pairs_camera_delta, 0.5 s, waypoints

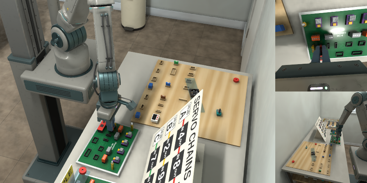R -99 129 1261, -1 74 67, -34 62 -70, 6. Base. Camera 1835, 0 -74 -67

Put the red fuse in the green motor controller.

position x=-1 y=+8 z=+7 rotation rx=+0.0 ry=+0.1 rz=-0.1 grip=-6
